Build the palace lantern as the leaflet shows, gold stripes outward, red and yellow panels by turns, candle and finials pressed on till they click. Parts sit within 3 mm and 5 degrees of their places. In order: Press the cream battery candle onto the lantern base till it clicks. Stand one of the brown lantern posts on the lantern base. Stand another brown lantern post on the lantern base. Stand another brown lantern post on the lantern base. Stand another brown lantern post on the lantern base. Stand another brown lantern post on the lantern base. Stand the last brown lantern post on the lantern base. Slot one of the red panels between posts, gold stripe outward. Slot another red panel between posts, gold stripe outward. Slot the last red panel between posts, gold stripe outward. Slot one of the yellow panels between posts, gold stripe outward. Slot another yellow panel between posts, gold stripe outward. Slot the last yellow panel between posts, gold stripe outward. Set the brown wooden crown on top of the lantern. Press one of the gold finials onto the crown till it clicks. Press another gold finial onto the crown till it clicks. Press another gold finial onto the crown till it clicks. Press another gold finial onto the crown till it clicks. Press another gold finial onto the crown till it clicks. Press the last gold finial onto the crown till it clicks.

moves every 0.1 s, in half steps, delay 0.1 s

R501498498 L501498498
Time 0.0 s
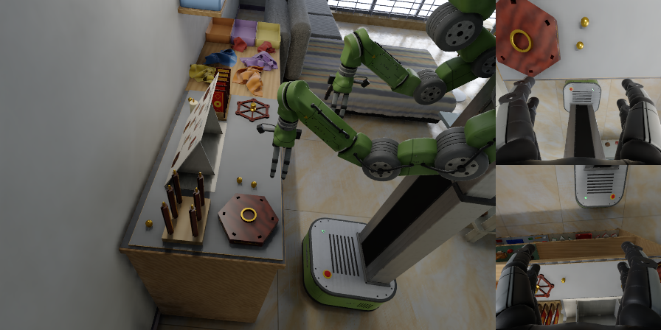C548 R597650467499600500489500401126t518426647i518574647m482574647r482426647e668615458 L541666408500600500512500599126t518574647i518426647m482426647r482574647e607630379

L496488505500500503500
R503500500 L484474513501502506500
L471454523501502508500
L462436531501502511500
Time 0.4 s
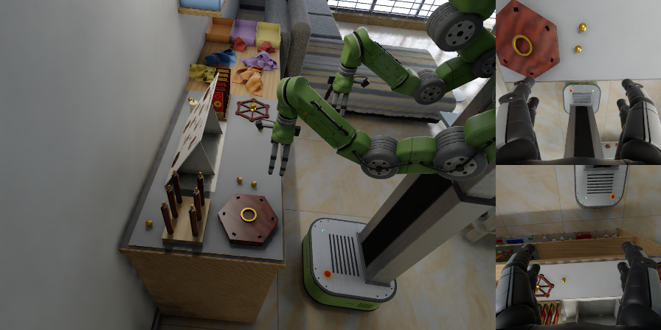C548 R597650467499600500489500401126t518426647i518574647m482574647r482426647e668615458 L539662410497600500512500599126t518574647i518426647m482426647r482574647e606629380

L456424536502502514500
L453422537502504517500
L452424544502504517500
L453430550502502517500
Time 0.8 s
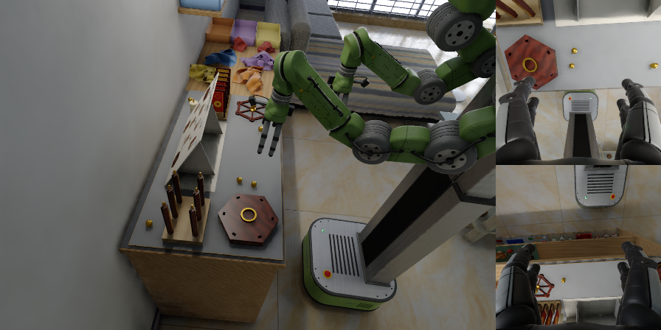C548 R597650468499600500489500401126t518426647i518574647m482574647r482426647e668615458 L528647418487599501515501599126t518574647i518426647m482426647r482574647e598620386

L450440557503504518500
L443454562505504519500
L442464566505504519500
L446468567505504519500
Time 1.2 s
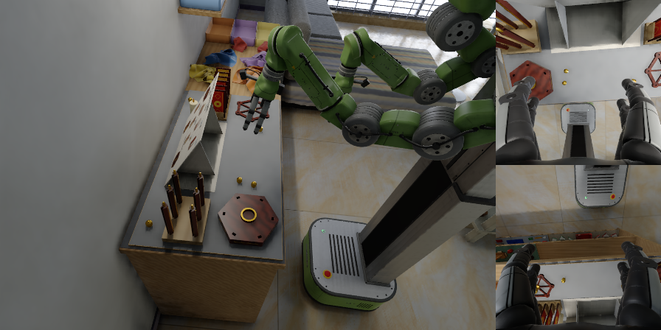C548 R597650468499600500489500401126t518426647i518574647m482574647r482426647e668615458 L516635431475597503517501599126t518574647i518426647m482426647r482574647e591612394

L446466567504504521500
L442464566505504522500
L448466556506504518500
L464476543504504514500
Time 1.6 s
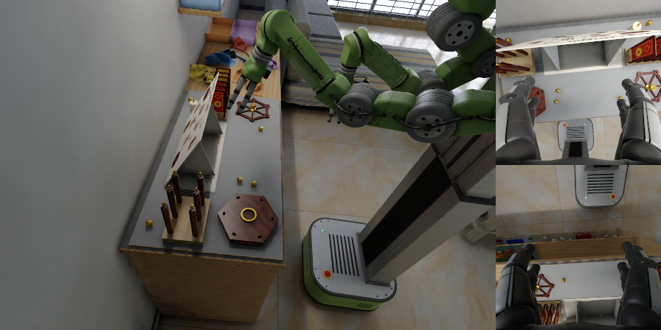C548 R597650468499600500489500401126t518426647i518574647m482574647r482426647e668615458 L503628446463593506519501598126t518574647i518426647m482426647r482574647e586602402

L480486525504502511500
L493496509
hold
hold
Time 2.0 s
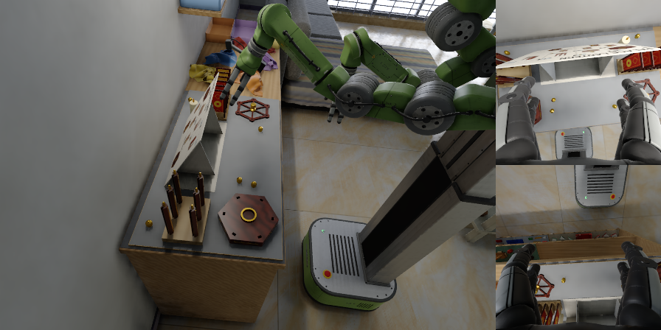C548 R597650468499600500489500401126t518426647i518574647m482574647r482426647e668615458 L499626451458590508520501598126t518574647i518426647m482426647r482574647e584596405

hold
hold
L502498497
L504498495
L505498494
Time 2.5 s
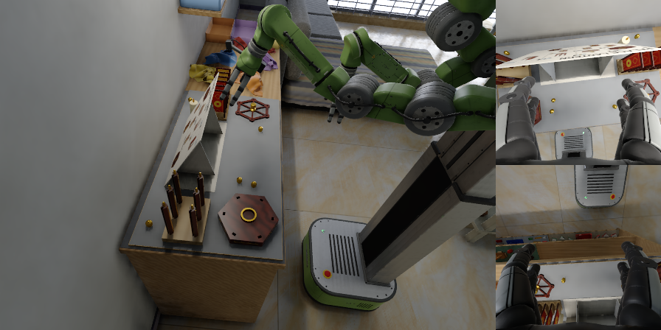C548 R597650468499600500489500401126t518426647i518574647m482574647r482426647e668615458 L499626451458590509521500598126t518574647i518426647m482426647r482574647e584597405

Le504476495
L502496497
Le502472497
hold
hold
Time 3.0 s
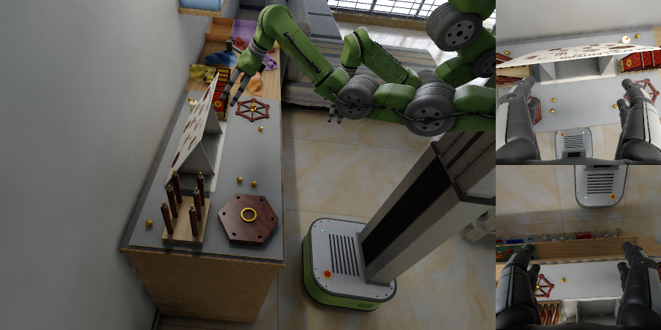C548 R597650468499600500489500401126t518426647i518574647m482574647r482426647e668615458 L499626450458590509521500598126t518574647i518426647m482426647r482574647e584598405

B501500500
B506498501
B515494504
B526491506
B535488508
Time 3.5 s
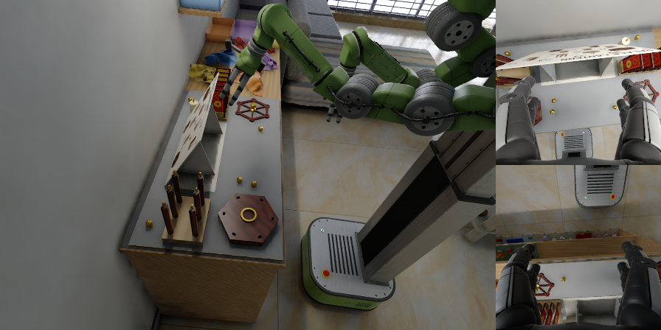C548 R595650468499600500490500401126t518426647i518574647m482574647r482426647e665615459 L497625450457590509520500598126t518574647i518426647m482426647r482574647e582597406

B542485510
B548483511
B550483511
B550483512
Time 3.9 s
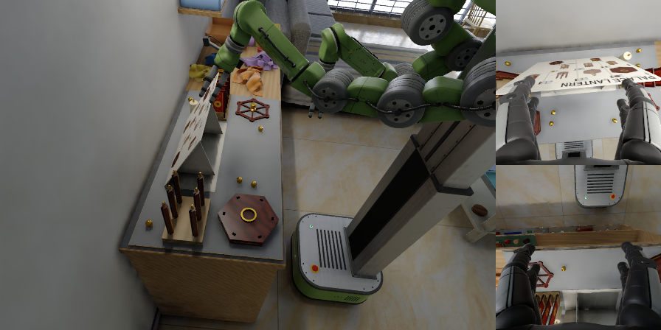C548 R576650474499600500492500400126t518426647i518574647m482574647r482426647e647615467 L478626454458590507517500598126t518574647i518426647m482426647r482574647e565597411

B549483512
B545485510
B538487509
B530490507
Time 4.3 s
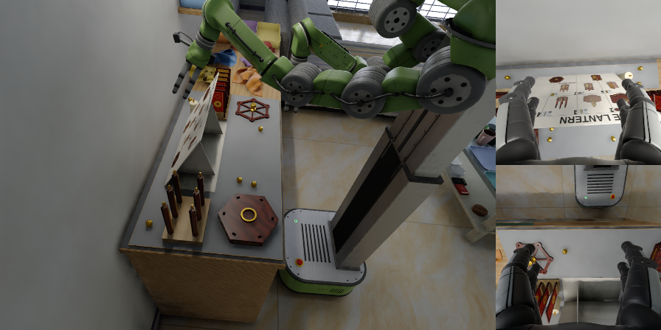C548 R554650480500600500496500400126t518426647i518574647m482574647r482426647e626615475 L457626457458590506514500599126t518574647i518426647m482426647r482574647e545598417

B521493505
B510496502
hold
hold
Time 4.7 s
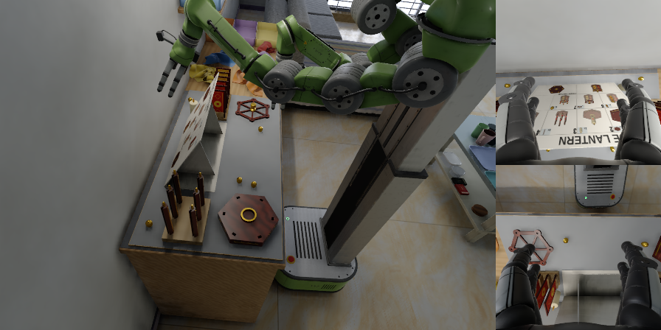C548 R543650483500600500497500400126t518426647i518574647m482574647r482426647e616615479 L446626458458590505513500599126t518574647i518426647m482426647r482574647e536598419

hold
hold
hold
hold
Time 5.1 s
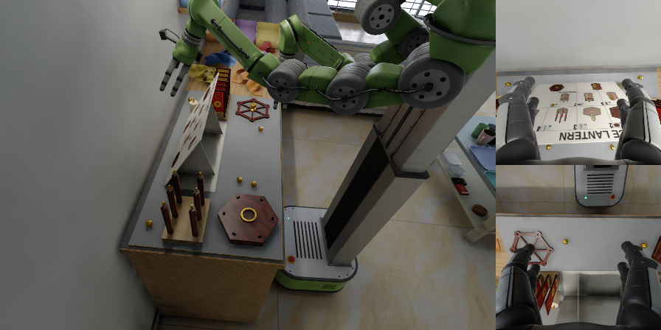C548 R545650482499600500497500400126t518426647i518574647m482574647r482426647e616615479 L449625457457590505513500599126t518574647i518426647m482426647r482574647e536598419

hold
hold
hold
R498498509502494501500 L504498485
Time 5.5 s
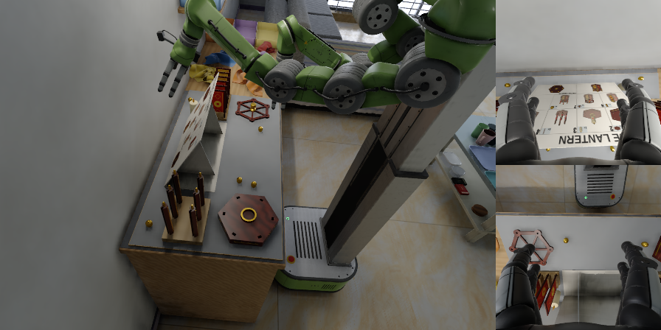C548 R544650483500600500497500400126t518426647i518574647m482574647r482426647e616615479 L447626458458590505513500599126t518574647i518426647m482426647r482574647e536598419

R493498512 L501502476
L499504479
hold
hold
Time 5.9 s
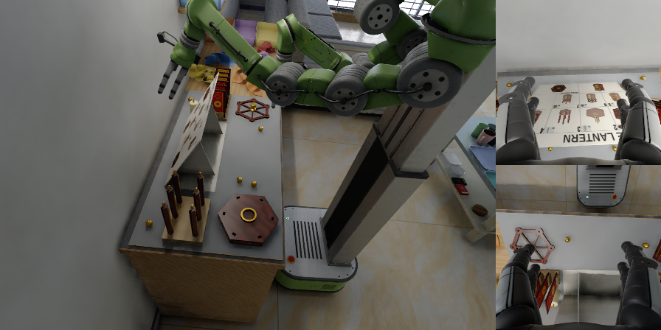C548 R543650485499600500500500400126t518426647i518574647m482574647r482426647e615615478 L448626455457590505513500599126t518574647i518426647m482426647r482574647e536599417

hold
hold
hold
R502498497
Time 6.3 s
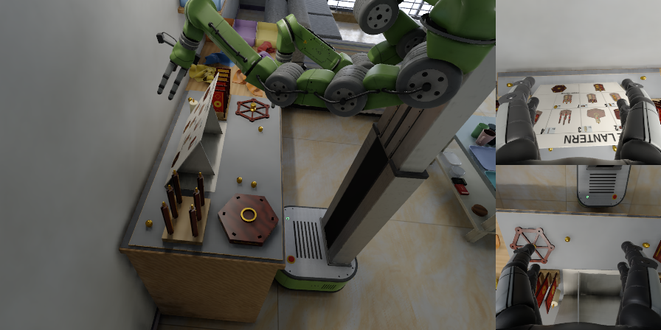C548 R543650485499600500500500400126t518426647i518574647m482574647r482426647e615615478 L447626454457590505513500599126t518574647i518426647m482426647r482574647e536599417

R502498497 L502496497
R502498497
hold
R502498497499500502500
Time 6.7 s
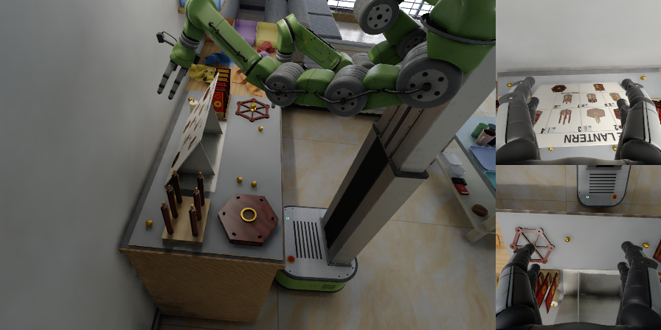C548 R543650484499600500500500400126t518426647i518574647m482574647r482426647e615615478 L447626454457590505513500599126t518574647i518426647m482426647r482574647e536599417

hold
R494498501500496500500 L502500494
R476498504502492501500 L502500484
R451494507501486506500 L501500470
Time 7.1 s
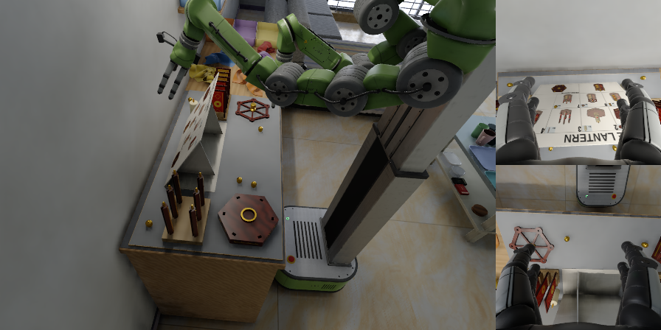C548 R543650484499600500501500400126t518426647i518574647m482574647r482426647e614615478 L448626454457590505513500599126t518574647i518426647m482426647r482574647e536599417

R430492508501480508500e432516505 L501502457e499508489
R420494513503474510500 L501504450e500520474
R423498523505472509500 L501506450
R435496537504472508500 L502506453
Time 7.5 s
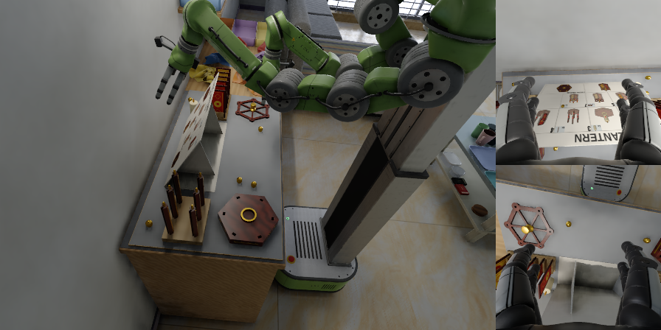C548 R529649487495600500515501401126t518426647i518574647m482574647r482426647e602617480 L447627447457590505513500599126t518574647i518426647m482426647r482574647e537603413

R446490555504472508500 L503504451
R462490570507472508500 L505504453
R474486581508474506500 L505504453
R478488585508476503500 L503504451
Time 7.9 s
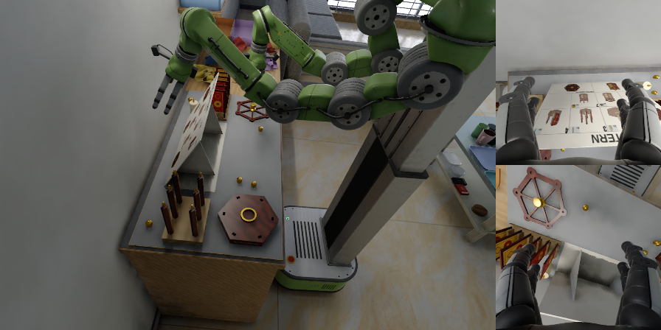C548 R516648498490600501535505407126t518426647i518574647m482574647r482426647e591617482 L447628436457590505513500599126t518574647i518426647m482426647r482574647e537607408

R478492582508476503500 L501504450498498499500
R478494579508476503500 L500506452
R475492580508476503500 L499506453
R477490581508476503500 L502506453
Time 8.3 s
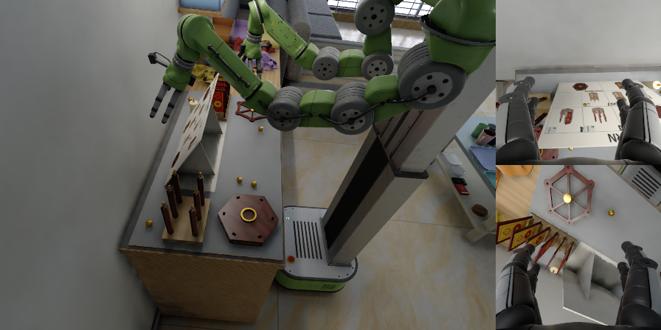C548 R511646516488599504551509415126t518426647i518574647m482574647r482426647e584615488 L447629426457590505512501599126t518574647i518426647m482426647r482574647e538610402

R481490582509476505500 L502502453
R486488573506478505500e478484531 L502502458
R488488557505484504500e480482525 L503502467e498506483
R493492535505490504500 L504500475
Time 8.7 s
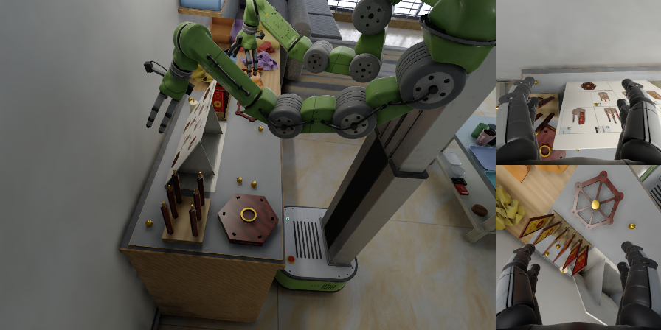C548 R505645533485599505565514425126t518426647i518574647m482574647r482426647e578612495 L447631417458590505512501599126t518574647i518426647m482426647r482574647e538612398

R499496514 L504502488
R500496503
hold
R502498497
